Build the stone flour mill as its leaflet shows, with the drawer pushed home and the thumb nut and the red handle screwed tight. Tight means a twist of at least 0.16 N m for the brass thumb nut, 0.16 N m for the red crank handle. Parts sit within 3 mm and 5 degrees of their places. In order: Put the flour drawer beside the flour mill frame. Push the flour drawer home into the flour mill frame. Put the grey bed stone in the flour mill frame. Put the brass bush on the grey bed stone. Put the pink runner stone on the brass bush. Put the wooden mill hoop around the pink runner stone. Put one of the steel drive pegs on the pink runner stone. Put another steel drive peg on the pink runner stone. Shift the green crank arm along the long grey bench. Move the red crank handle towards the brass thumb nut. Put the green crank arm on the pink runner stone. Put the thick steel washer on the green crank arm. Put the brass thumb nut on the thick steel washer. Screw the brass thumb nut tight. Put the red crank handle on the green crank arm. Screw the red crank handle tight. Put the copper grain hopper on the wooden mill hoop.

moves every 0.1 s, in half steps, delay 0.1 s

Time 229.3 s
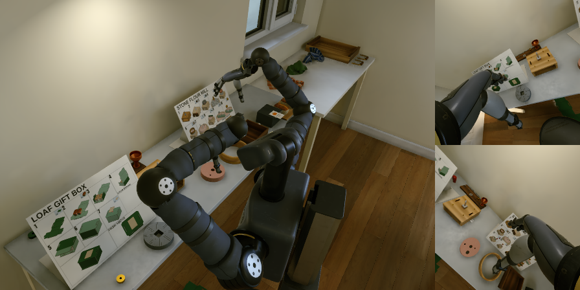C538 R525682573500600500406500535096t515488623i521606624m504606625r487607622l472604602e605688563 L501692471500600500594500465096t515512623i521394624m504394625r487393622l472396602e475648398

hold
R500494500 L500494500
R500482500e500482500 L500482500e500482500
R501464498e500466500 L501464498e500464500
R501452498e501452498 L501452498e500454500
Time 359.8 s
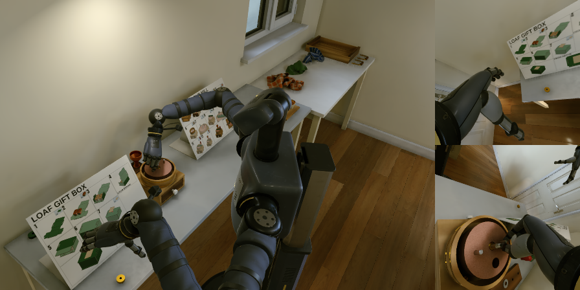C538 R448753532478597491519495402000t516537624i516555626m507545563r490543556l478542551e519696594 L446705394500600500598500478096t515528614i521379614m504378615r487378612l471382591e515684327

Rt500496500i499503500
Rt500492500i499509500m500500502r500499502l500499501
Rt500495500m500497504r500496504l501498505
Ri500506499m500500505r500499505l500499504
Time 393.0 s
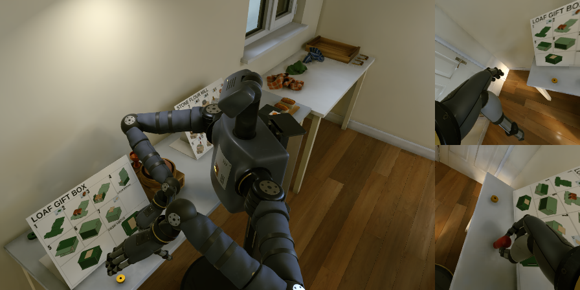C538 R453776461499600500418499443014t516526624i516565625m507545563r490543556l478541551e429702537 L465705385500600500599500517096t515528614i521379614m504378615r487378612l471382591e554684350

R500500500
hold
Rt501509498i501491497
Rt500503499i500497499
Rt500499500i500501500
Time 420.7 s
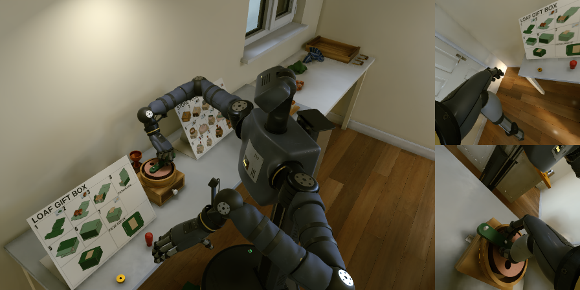C538 R458754546492599491583502445023t515525624i524563625m506563625r490543556l478542551e492695616 L492705395500600500599500517096t515528614i521379614m504378615r487378612l471382591e582684360

Rt500498500i500503500m500502500
Rt500497500i500504500m500503500
Rt500497500i500505500m500504500
R500502500t500493500i500512500m500509500r500498504l501498504
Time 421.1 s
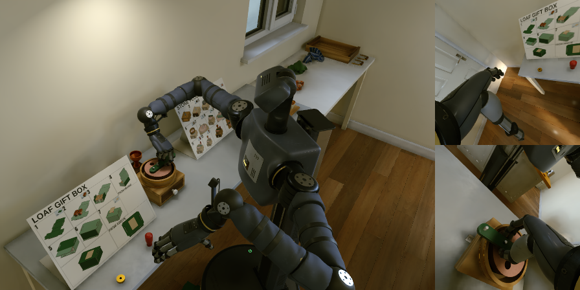C538 R458754546492599491583502445029t515522624i524566625m507566625r490543556l478542551e492695616 L492705395500600500599500517096t515528614i521379614m504378615r487378612l471382591e582684360

Rt500496500i500513500m500508500r500499503l500499503
Rt500498500i500512500r500498507l501498506
Ri500508500r500499504
R500498500m500501501r500500504l500500502
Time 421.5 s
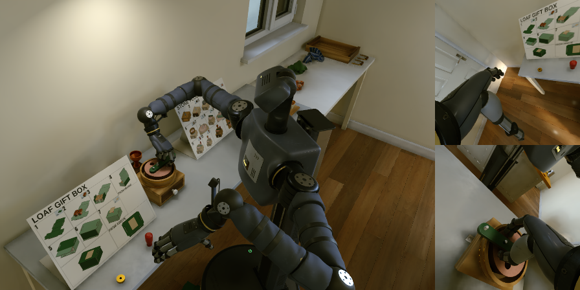C538 R458754546492599491583502445043t515518624i524578625m507574625r490541561l478540555e492695616 L492705395500600500599500517096t515528614i521379614m504378615r487378612l471382591e582684360

R500482500i500502500r500500502l500500502
R500462500m500501500r500500502
R500444500i500496500l501499503
R500436500i500495500r500500502l500500501
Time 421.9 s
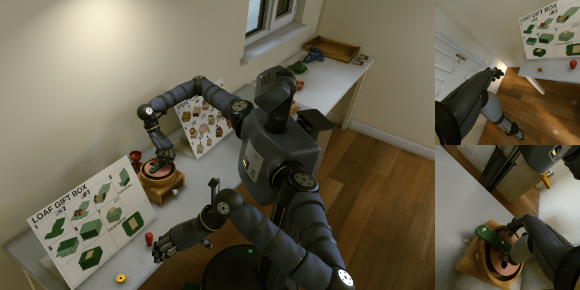C538 R458749546492599491583502445045t515518624i524581625m507575625r490541564l478539558e493695616 L492705395500600500599500517096t515528614i521379614m504378615r487378612l471382591e582684360

R501442498r500499501l500500501
R500456500r500499501
R500476500i500499500
hold
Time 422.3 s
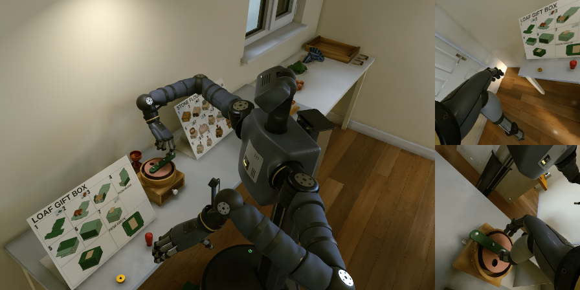C538 R458738546492599491583502445043t515518624i524576625m507576625r490540566l478539559e493693617 L492705395500600500599500517096t515528614i521379614m504378615r487378612l471382591e582684360

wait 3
Rt500499500i500501501m500499500
Rt500493501i499509502m499491497
Rt500482501i495519501m498475479
Rt500475499i493522499m499470459
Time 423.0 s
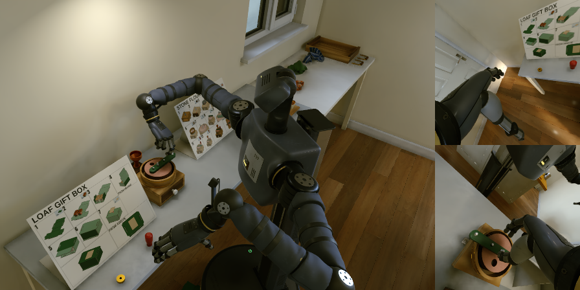C538 R458737546492599491583502445046t515514625i523581627m506570623r490540566l478539559e493693616 L492705395500600500599500517096t515528614i521379614m504378615r487378612l471382591e582684360

Rt500477498i494520497m501479459
Ri496512497m501493475
Rm501498491
Rm500500494
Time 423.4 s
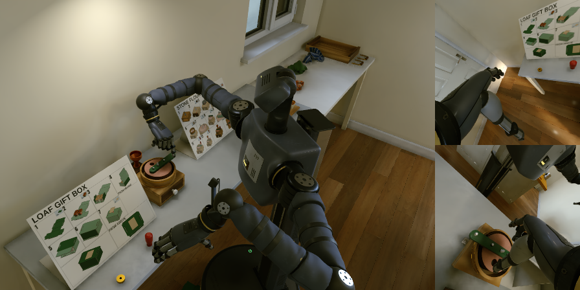C538 R458737546492599491583502445070t515489623i516604624m506544579r490540566l478539559e493693616 L492705395500600500599500517096t515528614i521379614m504378615r487378612l471382591e582684360

hold
hold
hold
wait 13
R490500499500518500500t500510502i499489502
